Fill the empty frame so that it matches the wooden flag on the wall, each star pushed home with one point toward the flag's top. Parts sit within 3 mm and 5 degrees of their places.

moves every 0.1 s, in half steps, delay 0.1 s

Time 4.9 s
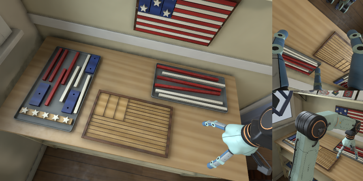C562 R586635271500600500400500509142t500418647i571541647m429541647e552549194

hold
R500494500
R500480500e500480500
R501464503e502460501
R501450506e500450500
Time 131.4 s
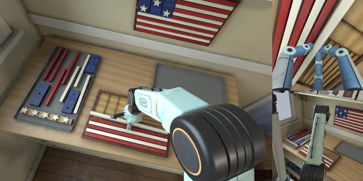C562 R510690306493599493522509597009t500481646i506507643m494507642e534559261

hold
hold
hold
R501498498502498501500
R502498497
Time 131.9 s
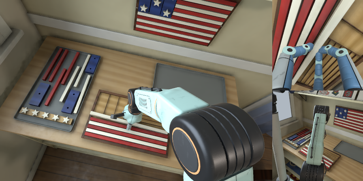C562 R510690306493599493522508597009t500481646i506507643m494507642e534559261

R501500498500498500500
R500500500
hold
hold
hold
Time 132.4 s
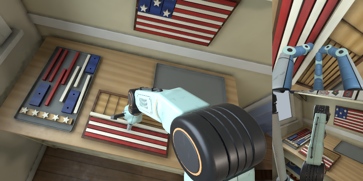C562 R510690306493600493521508598009t500481646i506507643m494507642e534558261

R500500500500502500500
hold
R501502498
hold
R500502500
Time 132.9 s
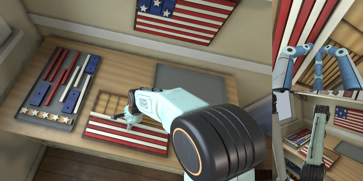C562 R511690305493600493521508597009t500481646i506507643m494507642e534558261

hold
R500500500
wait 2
R500500500501500503500
hold
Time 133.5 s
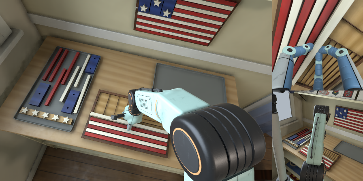C562 R511690305492599493521508597009t500481646i506507643m494507642e534559261

R503500499
R503500499499500502500
hold
hold
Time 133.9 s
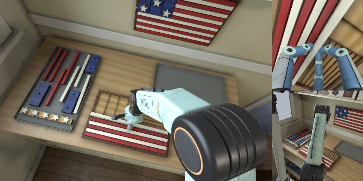C562 R511690305491599493521509597009t500481646i506507643m494507642e535558261

R502500501
R503500499501500498500
R504500498
R504500498
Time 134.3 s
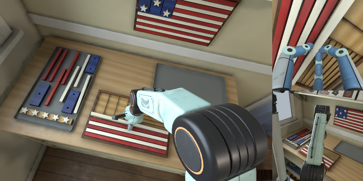C562 R511691305491599494521508597009t500481646i506507642m494507642e535558261

hold
hold
Rt500508497i495495497m504494497
R502500501t500501500i499500500m501500500
Rt500498500i502501500m498501500
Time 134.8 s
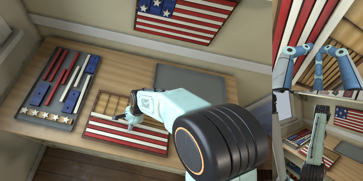C562 R512690305491599494521508597010t500480647i507508643m494508643e535558261

Rt500496500i504502500m496502500
hold
Rt500497500
hold
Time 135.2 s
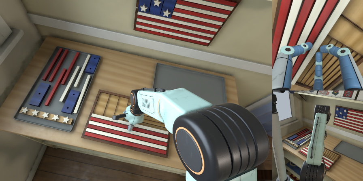C562 R512691305492599494521508597019t500476647i510510643m490510643e535558261

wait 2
R500498500
R500496500t500502499i504502501m495502501
R500496500t500501500i507502503m492502503
Ri508502503m492502503
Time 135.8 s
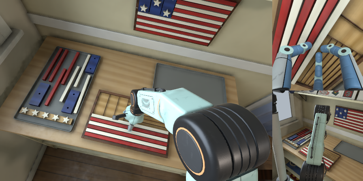C562 R512690305492599494521508597023t500476646i513511644m487511644e535558260

Ri506501502m494501502
Ri504501501m496501501
hold
Rm498500501
R497492501
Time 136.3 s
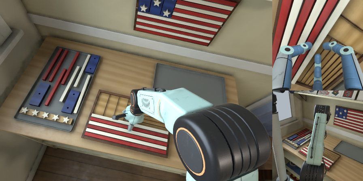C562 R512690305492599494521508597031t500476647i520512646m480512646e535558260

R497478501i501500500
R507468504
R519462511
R528470516500492500500
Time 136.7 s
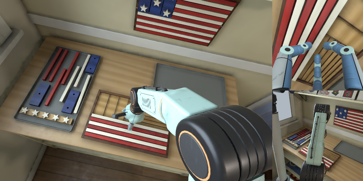C562 R513685306492599494521508597032t500476647i520512646m479512647e537555258

R530484516501478498500
R529496514503468499500
R526498515503466499500
R526500515503466499500
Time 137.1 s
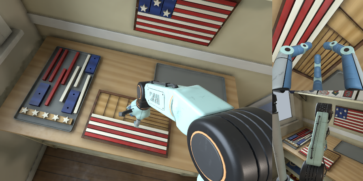C562 R519681309493600494504506600032t500476647i521512646m479512647e540554258

R528500516503466499500
R526500515503466499500
R526500515503466499500
R528500516503466499500
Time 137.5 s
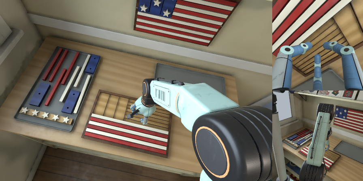C562 R525681313494600494478505597032t500476647i521512646m479512647e543555259

R526500515501466498500
R526498515501466498500
R526498515503466499500
R526500515503466499500
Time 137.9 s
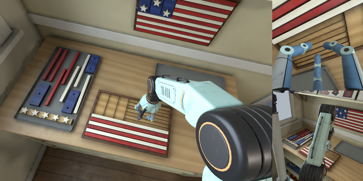C562 R530681316496600494456504590032t500476647i521512646m479512647e544556261

R526500515503466499500
R526500515503466499500
R526498515503466499500
R526498515503468499500
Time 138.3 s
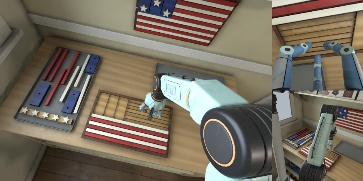C562 R537681320498600495432502573032t500476647i521512646m479512647e547557262

R529498514503466499500
R527500513503466499500
R527500513503466499500
R526498515503466499500
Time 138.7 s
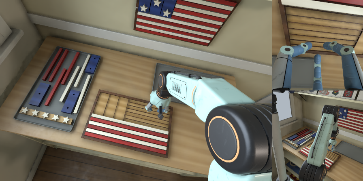C562 R542681322499600497417501556032t500476647i521512646m479512647e550557263

R526498515503466499500
R526498515504466498500
R526500515504468498500
R521500512503476499500
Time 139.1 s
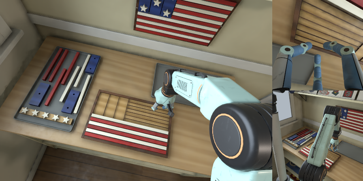C562 R549680326500600499404500529032t500476647i521512646m479512647e553558264

R511500505500488500500
hold
hold
hold
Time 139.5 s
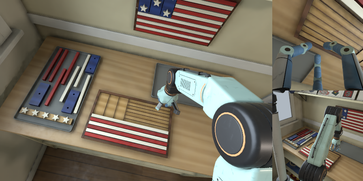C562 R551680327500600499402500521032t500476647i521512646m479512647e553559264

B500501500
B500504500
B500506500
B500509500
B501511500
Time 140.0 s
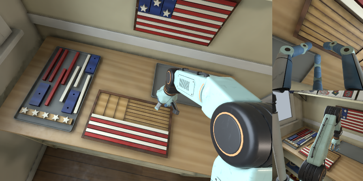C562 R549680328500600499402500521032t500476647i521512646m479512647e551559264

B501514500
B501516500
B500519500
B500521500
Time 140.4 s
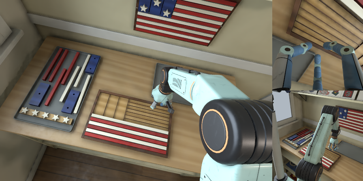C562 R543680329500600499402500521032t500476647i521512646m479512647e544559265

B501523500
B501525499
B501527499
B501529500
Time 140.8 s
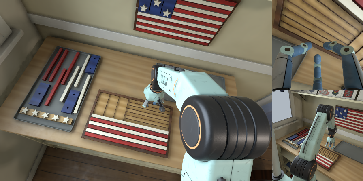C562 R533680330500600499402500521032t500476647i521512646m479512647e534559267

B501530500
B501532500
B502533500
B502535500
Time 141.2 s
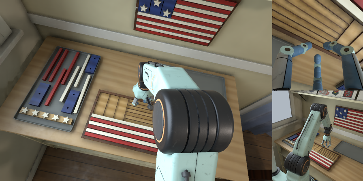C562 R519680333500600499402500521032t500476647i521512646m479512647e520559270

B501536500
B501537499
B501537499
B502539500
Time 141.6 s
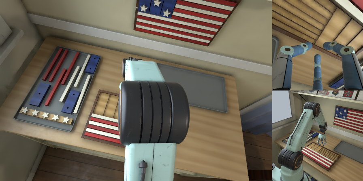C562 R503680335500600499402500521032t500476647i521512646m479512647e504559272

B502539500
B502539500
B501540500
B501540500
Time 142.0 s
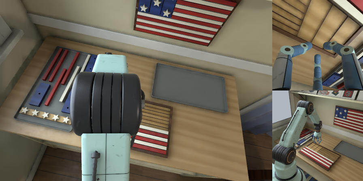C562 R486680339500600499402500521032t500476647i521512646m479512647e487559275

B501540499
B502539499
B502538500
B501538500
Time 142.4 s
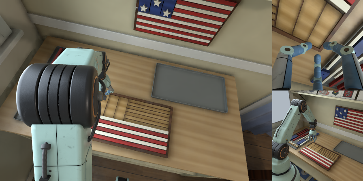C562 R469680341500600499402500521032t500476647i521512646m479512647e470559279

B501538500
B501537500
B502535500
B502534499
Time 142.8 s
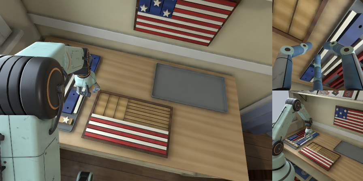C562 R453680344500600499402500521032t500476647i521512646m479512647e454559281

B501533499
B501531500
B501529500
B501527500
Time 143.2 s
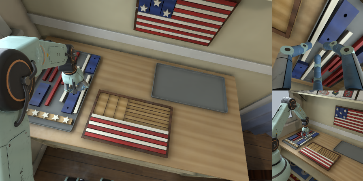C562 R439680347500600499402500522032t500476647i521512646m479512647e440559284

B501526500
B501524500
B501522500
B501519500
